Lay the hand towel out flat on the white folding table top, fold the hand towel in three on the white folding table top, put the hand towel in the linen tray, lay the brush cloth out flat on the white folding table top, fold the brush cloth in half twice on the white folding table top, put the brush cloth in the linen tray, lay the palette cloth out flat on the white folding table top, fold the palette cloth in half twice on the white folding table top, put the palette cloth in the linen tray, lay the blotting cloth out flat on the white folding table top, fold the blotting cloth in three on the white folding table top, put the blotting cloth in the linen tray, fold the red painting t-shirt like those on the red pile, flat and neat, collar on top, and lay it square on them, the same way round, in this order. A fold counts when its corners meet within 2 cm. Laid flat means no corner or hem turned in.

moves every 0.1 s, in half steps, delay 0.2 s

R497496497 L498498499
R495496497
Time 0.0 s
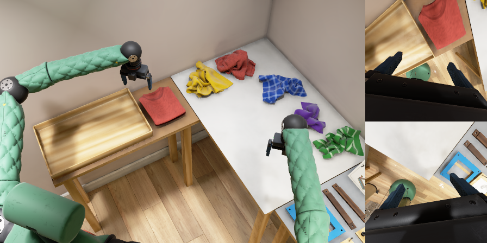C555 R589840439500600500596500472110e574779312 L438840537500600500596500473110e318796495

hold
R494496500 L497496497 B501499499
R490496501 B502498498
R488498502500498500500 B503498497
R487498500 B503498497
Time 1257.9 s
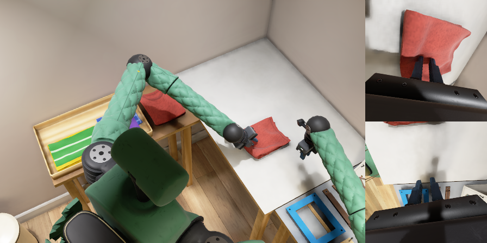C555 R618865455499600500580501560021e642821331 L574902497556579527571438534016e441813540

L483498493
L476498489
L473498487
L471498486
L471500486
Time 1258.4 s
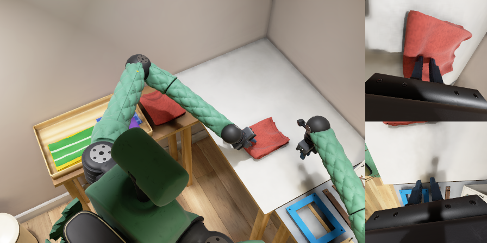C555 R618865455499600500580501560021e642821331 L571902495556578527571438534016e439813540

L473500485
L473498487
L473498487
L473500487
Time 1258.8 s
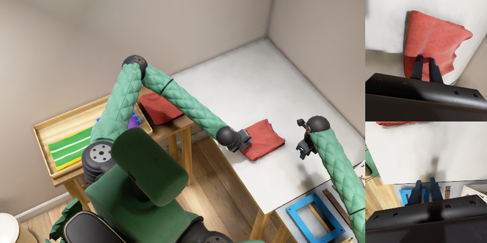C555 R618865455499600500580501560021e642821331 L566902492556578527571438534016e435815540

L473500487
L473500485
L473500485
L473498487
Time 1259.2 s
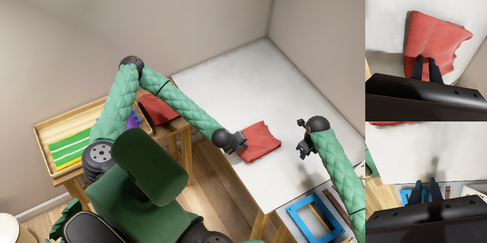C555 R618865455499600500580501560021e642821331 L560902490556578527571438534015e431816540

L473498487
L473498487
L475498485
L475500485
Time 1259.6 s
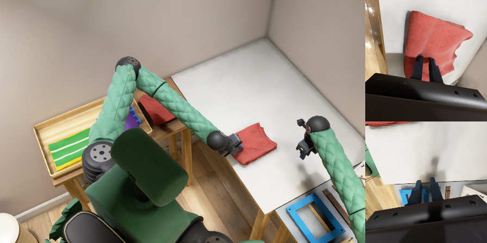C555 R618865455499600500580501560021e642821331 L555902487556578527571438534015e427817540

L473500487
L473498487
L473498487
L473500485
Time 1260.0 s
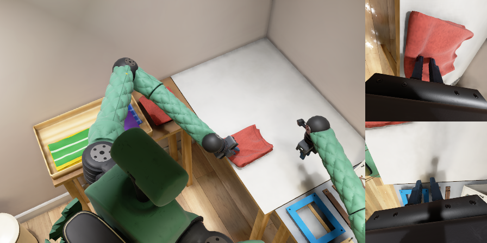C555 R618865455499600500580501560021e642821331 L550902484556578527571438534015e424818540

L478498488
L488498493
hold
hold
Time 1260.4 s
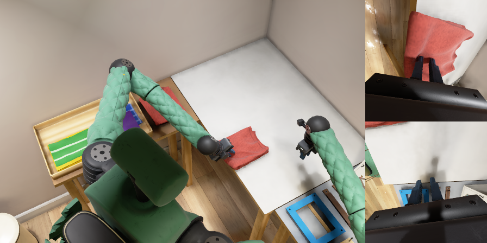C555 R618865455499600500580501560021e642821331 L545902482556578527571438534015e420820540

hold
hold
L498488499
L496476499500500500505
L493468496
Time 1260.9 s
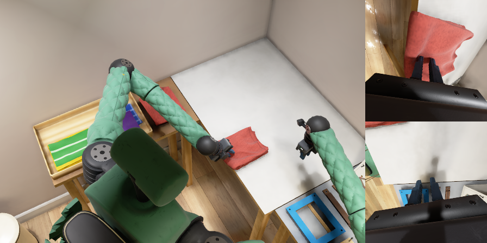C555 R618865455499600500580501560021e642821331 L544902481556578527571438534015e420820540

L485466492500502500520e495478504
L470470484
L457476475500500500520
L445484471
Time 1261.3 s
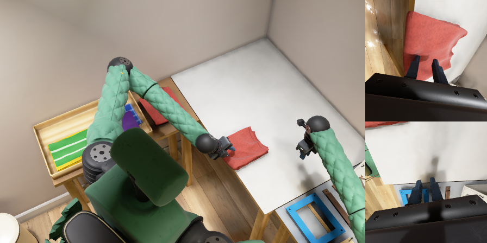C555 R618865455499600500580501560021e642821331 L543897481556579527571438534036e418817541

L444494473500500500517e468502497
L465518481
L492538494500500500515
L509550502
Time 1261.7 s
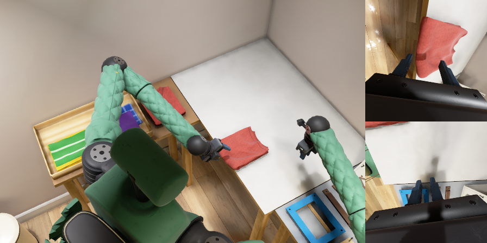C555 R618865455499600500580501560021e642821331 L533894476556579527571438534073e412816541

L514544506
L522530510e525510501
L532514515
L537502518
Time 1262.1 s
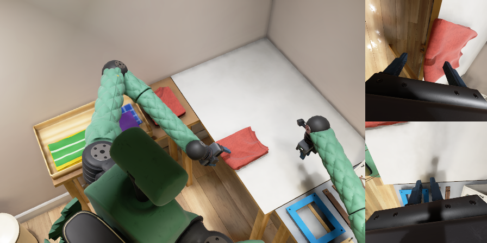C555 R618866455499600500580501560021e642821331 L533903476556579527571438534088e413822539

L535496519500500500495
L527496513
L519492509500500500480
L502486501
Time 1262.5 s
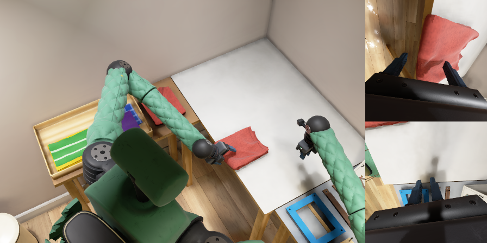C555 R618865455499600500580501560021e642821331 L541905479556579527571438534087e418821540

L491482497500500500483
L486480496
L489480497e497486503
L493486498
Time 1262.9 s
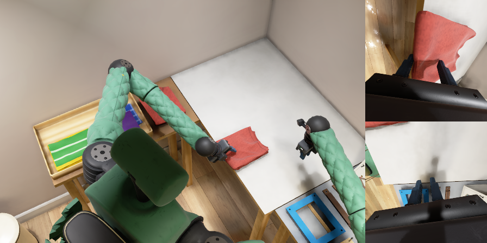C555 R618865455499600500580501560021e642821331 L542903480556579526571439534050e419820540

hold
hold
hold
L499494498499500498497
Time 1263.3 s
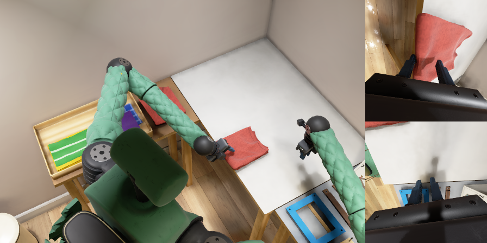C555 R618865455499600500580501560021e642821331 L541901480556579526571438534050e418818540

L497490497499500498489
L495490497
L495492497500500500491
L494496495
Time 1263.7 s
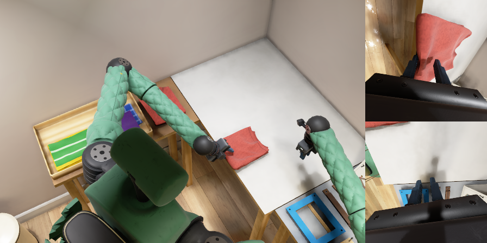C555 R618865455499600500580501560021e642821331 L541900480556579526571438534039e417818540

L493500496500500500491
L493502496
L493502498502500499490
L493502498502500499490
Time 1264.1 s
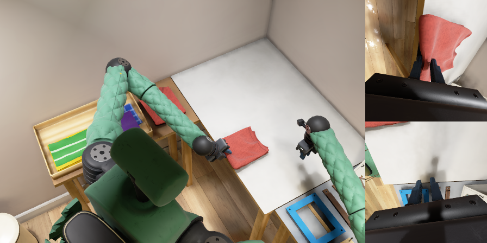C555 R618865455499600500580501560021e642821331 L540900479556579526571438534021e417818540

L493504496500500500496
L493504496
L493502496
hold
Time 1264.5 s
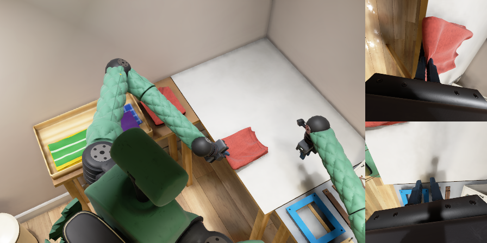C555 R618865455499600500580501560021e642821331 L539901479556578526571438534006e416819540

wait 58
L498496501500500500497
hold
L498496499
L498494499
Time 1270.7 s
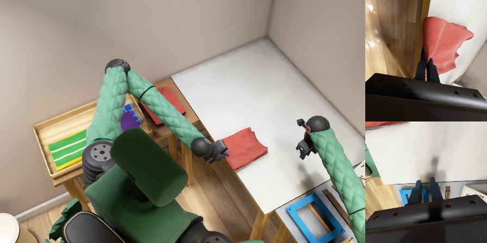C555 R618865455499600500580501560021e642821331 L538901478556579526571438534006e416820540

hold
L499494498
L499494498
L498492499
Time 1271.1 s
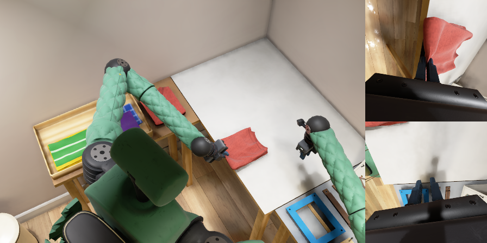C555 R618865455499600500580501560021e642821331 L538900478556579526571438534005e415819540

L498492501
L498492501
L498492499
hold
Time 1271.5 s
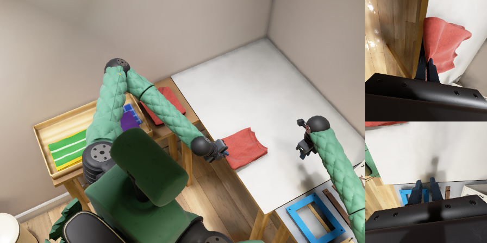C555 R618865455499600500580501560021e642821331 L538899478556579526571438534005e415819540

hold
hold
L502482501497498505500
L507468504495496512500e530462508
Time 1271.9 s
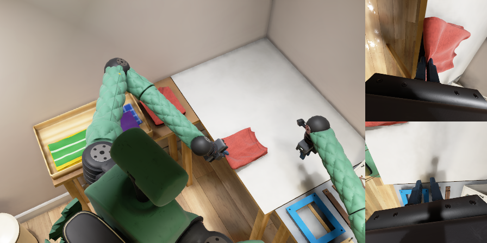C555 R618865455499600500580501560021e642821331 L538899478556579526571438534005e415818540

L512462505492496515500
L514462504492496515500
L514460506493496517500
L514458506493498517500
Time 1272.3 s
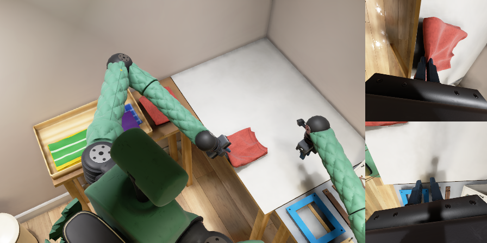C555 R618866455499600500580501560021e642822331 L540893480549584524575445538005e419813541

L515456508491500517500
L517456509491500517500e532450503
L519456509491500517500
L519458509493500517500
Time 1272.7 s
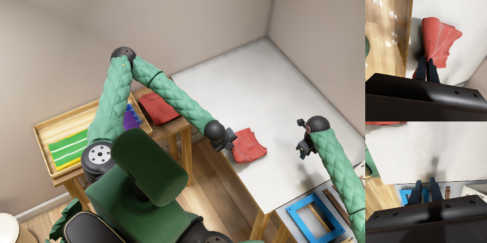C555 R618865455499600500580501560021e642821331 L544885481538590519580457542005e424804542

L520458511492500515500
L521456513492500515500
L521456515492500515500
L523454514492500515500
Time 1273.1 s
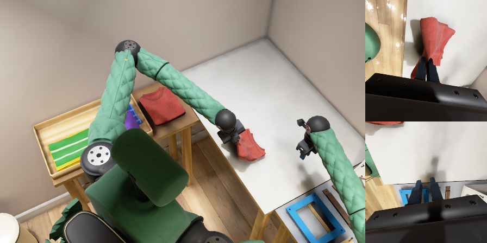C555 R618866455499600500580501560021e642821331 L548877483528595515584468544005e431795542

L521454513492500515500
L521456513493500512500
L521458513493500512500e534476494
L520462511493500512500
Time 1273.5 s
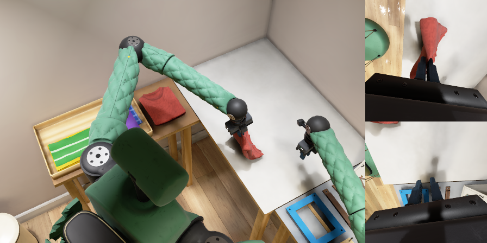C555 R618865455499600500580501560021e642821331 L554867487516598508587482545005e436788542

L519458509493500512500
L515460508495502512500
L511462507497504509500
L509462508496504507500
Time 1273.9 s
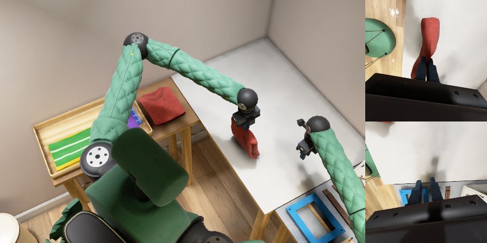C555 R618865455499600500580501560021e642821331 L559859489507600503588492546005e442783541

L507462510496502507500
L507466508496502507500
L504478505
hold
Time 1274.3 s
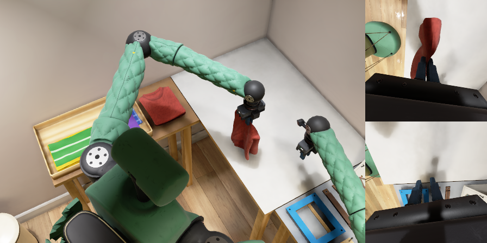C555 R618865455499600500580501560021e642821331 L561852491501600501590499544005e445779540

L498496499
hold
hold
hold
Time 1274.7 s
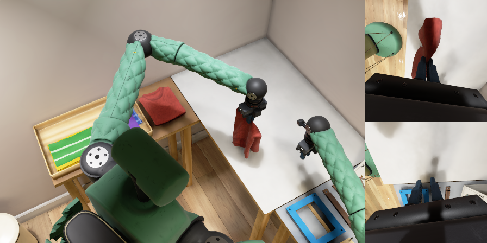C555 R618865455499600500580501560021e642821331 L562850491500600500590500544005e446778539

hold
hold
hold
L496498499500502500500
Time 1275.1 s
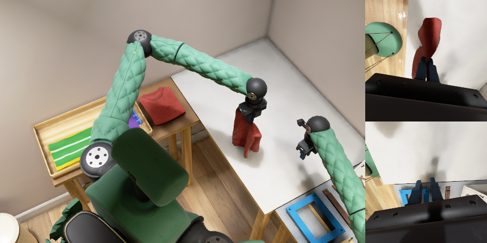C555 R618865455499600500580501560021e642821331 L562850491500600500590500544005e446778539

hold
L498496501
L498496501
hold
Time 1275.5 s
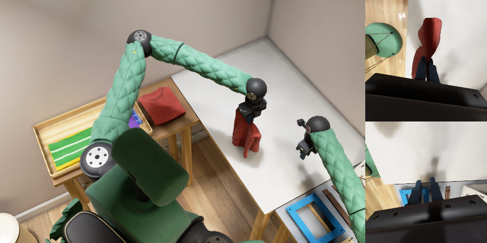C555 R618865455499600500580501560021e642821331 L562850491500600500590500543005e446778539

hold
hold
hold
hold
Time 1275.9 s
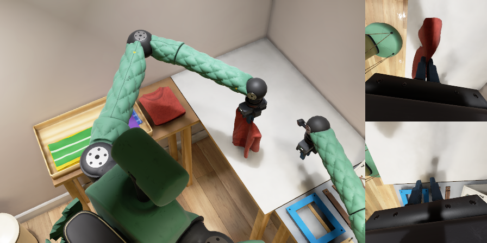C555 R618865455499600500580501560021e642821331 L562850491500600500590500543005e446778539

hold
hold
L506494505500486500500
L514494511500472500500
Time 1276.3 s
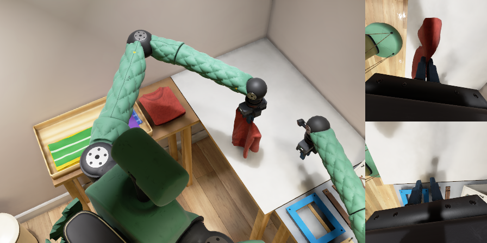C555 R618865455499600500580501560021e642821331 L562850491500600500590500543005e446778539

L519492513500466500500e524500495
L519494515500468500500
L519492515502468499500
L519494513501468498500
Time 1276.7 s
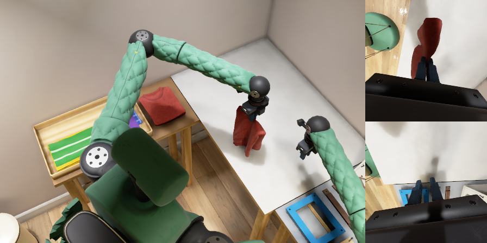C555 R618865455499600500580501560021e642821331 L565849493500600500581500559005e448778539

L519492513499468498500
L519492515500466500500
L519492515500466500500
L517494516500468500500
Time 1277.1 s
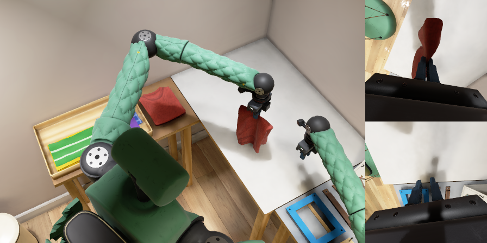C555 R618865455499600500580501560021e642821331 L570849497500600500564500576004e451777538

L517494516500468500500e523498493
L517494516502468499500
L517494514501468498500
L517496514499466498500
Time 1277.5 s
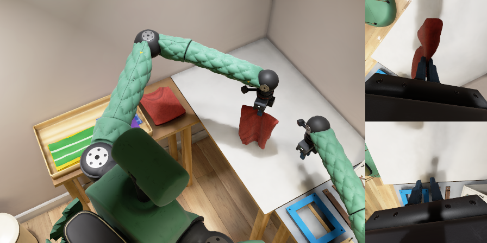C555 R618866455499600500580501560021e642821331 L574848500500600500544500590004e454776537

L517496516500466500500
L519496515500468500500
L519496515500468500500
L519496513500468500500
